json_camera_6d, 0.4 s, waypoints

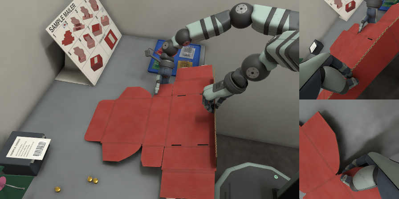R 27 -23 964, -26 76 -59, 0 61 79, 0, tips 14 36 102, 17 47 104, 3 43 105, -10 42 102. L 203 19 766, 14 66 74, 97 7 -25, 0, tips 12 -30 103, 17 -39 105, 4 -40 104, -10 -39 102. Base. Camera 1504, 2 -68 -73
{"right": {"position": [0.027, -0.023, 0.964], "rotation": [-0.965, -0.204, 0.164, 0.004, 0.614, 0.789], "gripper": 0.000, "thumb": [0.014, 0.036, 0.102], "index": [0.017, 0.047, 0.104], "middle": [0.003, 0.043, 0.105], "ring": [-0.010, 0.042, 0.102]}, "left": {"position": [0.203, 0.019, 0.766], "rotation": [0.217, -0.747, 0.629, 0.965, 0.069, -0.252], "gripper": 0.000, "thumb": [0.012, -0.030, 0.103], "index": [0.017, -0.039, 0.105], "middle": [0.004, -0.040, 0.104], "ring": [-0.010, -0.039, 0.102]}, "base": [0.000, 0.000, 0.000]}

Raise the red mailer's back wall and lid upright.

{"right": {"position": [0.036, -0.031, 0.972], "rotation": [-0.966, -0.203, 0.163, 0.004, 0.615, 0.789], "gripper": 0.000, "thumb": [0.015, 0.057, 0.092], "index": [0.017, 0.034, 0.099], "middle": [0.004, 0.034, 0.100], "ring": [-0.010, 0.041, 0.102]}, "left": {"position": [0.203, 0.019, 0.766], "rotation": [0.219, -0.744, 0.631, 0.967, 0.079, -0.242], "gripper": 0.000, "thumb": [0.013, -0.053, 0.093], "index": [0.015, -0.019, 0.093], "middle": [0.004, -0.037, 0.102], "ring": [-0.009, -0.035, 0.100]}, "base": [0.000, 0.000, 0.000]}
